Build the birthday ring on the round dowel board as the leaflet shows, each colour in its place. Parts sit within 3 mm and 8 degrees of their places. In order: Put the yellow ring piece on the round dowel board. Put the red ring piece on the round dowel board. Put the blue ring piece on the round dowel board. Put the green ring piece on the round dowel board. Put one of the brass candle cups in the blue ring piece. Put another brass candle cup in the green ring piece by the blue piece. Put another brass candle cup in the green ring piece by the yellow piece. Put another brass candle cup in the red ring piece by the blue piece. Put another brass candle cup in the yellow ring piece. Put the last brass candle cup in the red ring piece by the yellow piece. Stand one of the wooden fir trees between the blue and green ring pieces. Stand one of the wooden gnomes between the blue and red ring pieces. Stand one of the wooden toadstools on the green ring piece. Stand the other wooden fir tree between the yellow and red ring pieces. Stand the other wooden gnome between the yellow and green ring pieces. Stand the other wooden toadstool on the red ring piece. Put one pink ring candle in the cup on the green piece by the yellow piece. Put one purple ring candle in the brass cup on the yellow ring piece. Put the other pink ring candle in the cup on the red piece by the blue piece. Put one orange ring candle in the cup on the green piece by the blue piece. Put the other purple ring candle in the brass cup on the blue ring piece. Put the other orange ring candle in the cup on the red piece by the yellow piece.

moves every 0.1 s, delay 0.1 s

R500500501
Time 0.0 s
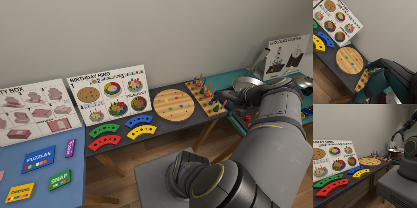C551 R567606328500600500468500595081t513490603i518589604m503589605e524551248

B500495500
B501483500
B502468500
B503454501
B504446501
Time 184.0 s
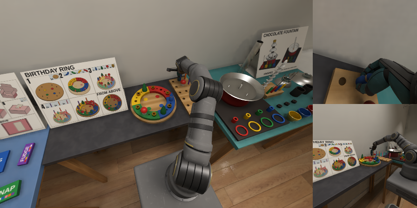C551 R540640429500600500527500596019t513523604i518555605m504556605e541571328

Rm500495498
hold
R500499500
R500496500
R500491500
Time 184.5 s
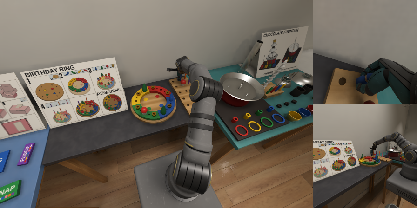C551 R540640429500600500527500596019t513523604i517555605m503556605e541571328

R500488500
R500485501
R499482501
R497478500e502495496
R488478496
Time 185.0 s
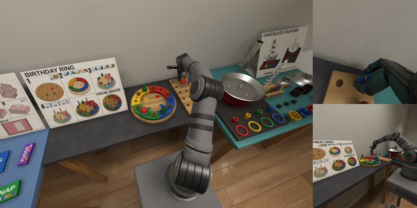C551 R540635429500600500527500596019t513523604i517555605m503556605e541570327

R479479491
R468483485500496500500
R463486479500492500500
R464491473500486500500
R467495468500481500500
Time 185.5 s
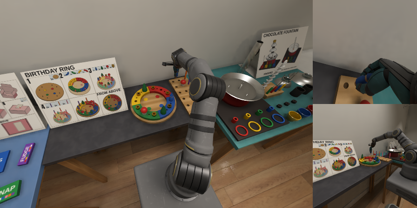C551 R531627425500600500524500597019t513523604i517555605m503556605e539564323

R471499466500478500500
R471500465499477500500
R472501465499477500500
R472500465499477500500
R472500465500476501500e515491481
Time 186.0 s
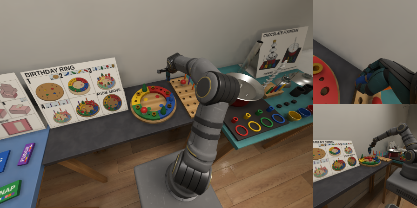C551 R517626411501600500494500600019t513523604i517555605m503556605e541555313

R472499466500476501500e516494483
R472499466499476501500e517496485
R471498467499477500500e515498488
R468499467499477500500
R464500467500477500500
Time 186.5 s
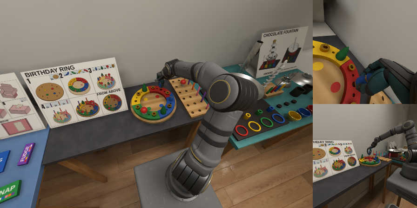C551 R505626396500600500460500592019t513523604i517555605m503556605e546551305

R457500466500477501500
R452499467500478501500
R449499470499480501500
R449500475499483501500t501512497i500491497
R452501480500487500500
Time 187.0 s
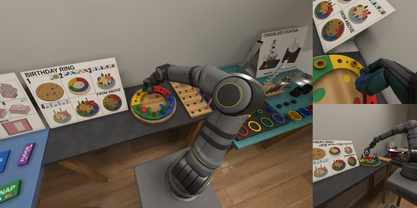C551 R487626382500600501433499574019t513523604i517554605m503556605e549551304

R459502485500490500500
R468505490500493500500
R477509493500494501500
R487512496
R494511498
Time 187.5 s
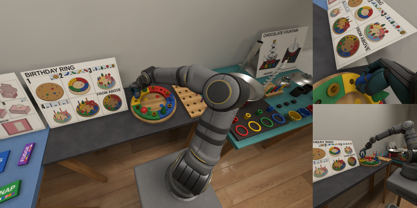C551 R471627375500600501423500563019t513523604i518554605m503555605e543552308

hold
R500503500
hold
hold
hold
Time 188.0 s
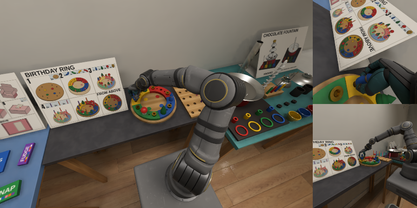C551 R469631375499600501421499562019t513523604i518554605m503555605e543553310

R501501501
R501503501
R501504500
R500505500
R500506500
R501508500
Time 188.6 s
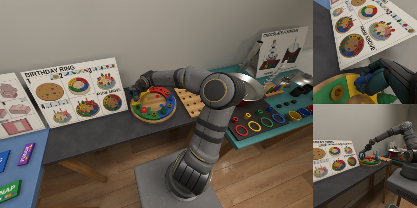C551 R469632375499600501421499562019t513523604i518554605m503555605e542553310

R501509500
R501510500
hold
hold
hold
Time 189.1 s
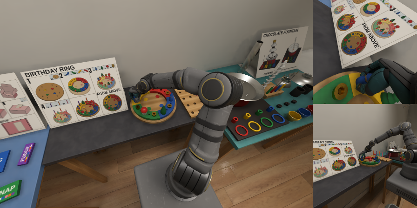C551 R469636375499600501421499562019t513523604i518554605m503555605e542554311

Rt501510498i499494499m500497499
Rt500503500i500498500m500499500
Rt500499500i500501500m500501500
R501501501t500499500m500501500
Rt500498500i500502500m500502500
Rt500498500i500502500m500502500
Rt500494500i500506500m500506500
Rt500493500i500508500m500507500
Rt500495500
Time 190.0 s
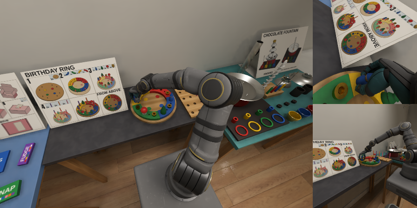C551 R469636375499600501421499562027t512519605i518558605m503559605e542554311

hold
hold
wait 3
R500495500
R500489500
R500479500
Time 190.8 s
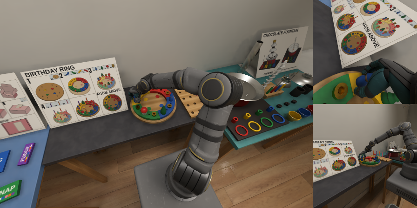C551 R469636375499600501421499562038t512514605i518565605m503565605e542554311

R500472500
R502465502
R505463504500502500500t500499500i500501500m500501500e507495489
R517471510500505500500
R531483518500510500500t500498500
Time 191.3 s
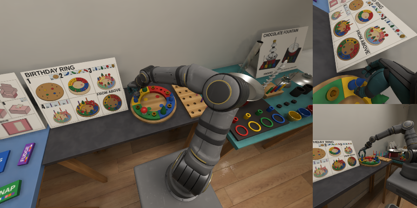C551 R470624375499600501422499562038t512514605i518565605m503565605e544552307

R546493526500514500500
R554497531500517500500i500502500m500501500
R559498534499519500500
R561498535499519499500t500498500m500502500
R561498535500519499500
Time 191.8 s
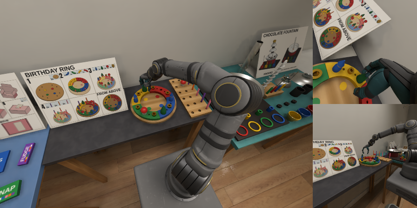C551 R488620385499600501435499576041t512513605i518567605m503566605e548551304

R560498534500519499500t501498500i500502500m500502500
R560499534500519500500e509507506
R560500534500519500500t500498500m500502500e509510509
R560500535500519500500e509511512
R559500534500519499500t500498500i500501500e506512513
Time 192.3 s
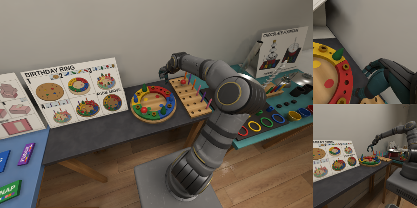C551 R511619399500600500457500590045t513511605i518569605m503568605e552553305

R556502531500517499500
R553507527500515500500
R547514523501511500500
R541523518
R529529512
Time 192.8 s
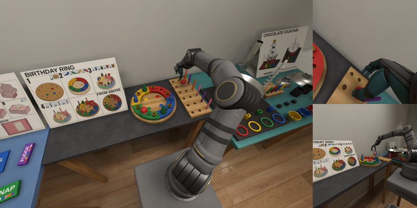C551 R537621413499600500482500598048t513509605i518569605m503569605e555559311

R519532507
R508529503
R502524500
R499518499
R499514499
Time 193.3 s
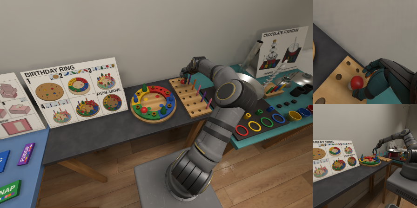C551 R545633416500600500484500599048t513509605i518569605m503570605e558565315

hold
hold
hold
R500500500t500503500i500497500m500497500
Rt500505500i500495500m500495500
hold
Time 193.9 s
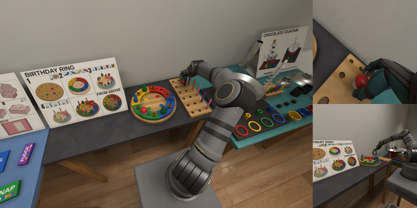C551 R545637416500600501484499599048t513509605i518569605m503569605e558566316

Rt500505500i500495500m500495500
Rt500504500i500495500m500495500
Rt500504500i500495500m500495500
Rt500504500i500494500m500495500
Rt500499500i499500500m500497500
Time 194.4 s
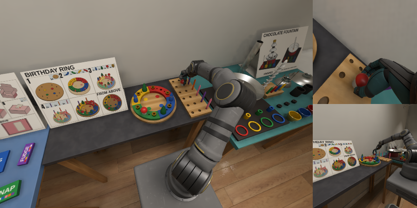C551 R545637416500600501484499599035t513515605i518562606m503562605e558566316

Rt500505499i499497499m500499499
Rt500510498i499495498
Rt501513497i500493498m501498499
Rt501511498
Ri500492499m500496499
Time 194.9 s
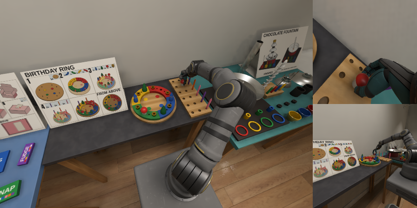C551 R545637416500600501484499599032t513516604i518561605m503561605e558566316

hold
hold
R500496500
R500493499
R499488499
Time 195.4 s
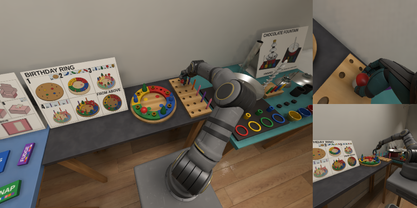C551 R545637416500600501484499599032t513517604i518561605m503561605e558566316

R499486499
R499483500
R498480500t500509499i500493499m501496500
R492478497
R483478493
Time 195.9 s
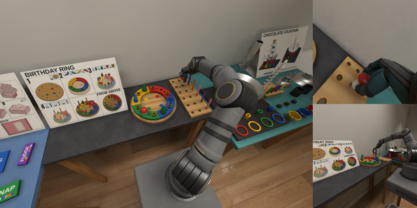C551 R545631416500600501484499599027t513519604i518558605m503559605e558564314

R471481489i499493498e489484490
R462484486500499500500
R454488481501498500500
R450493477503496500500
R449497475504496500500
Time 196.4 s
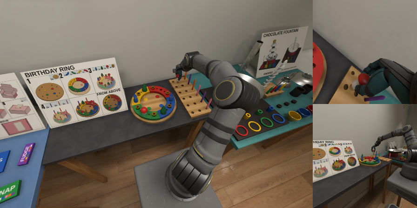C551 R533623411500600501483499599027t513519604i518558605m504559605e552557310

R451499476504496500500
R456500479504496500500
R462502483503496500500
R471506487502497500500t501510498
R479511491501498500500
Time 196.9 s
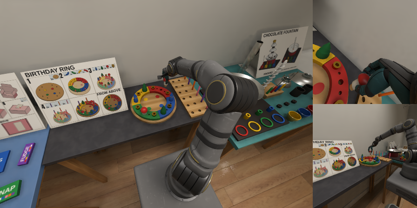C551 R514622402500600507478493597027t513519604i518558605m504558605e543549303

R488512495
R494512498
hold
hold
hold
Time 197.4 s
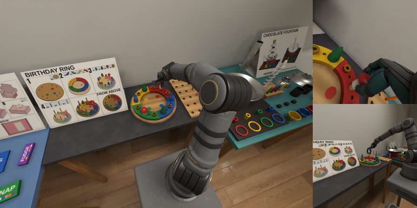C551 R507627399500600508476492597027t513519604i518558605m504559605e539548304

hold
R501502501504500499500
R501502501507500498500
R500504500510500497500
R499504500511500497500
R499505500509500498500
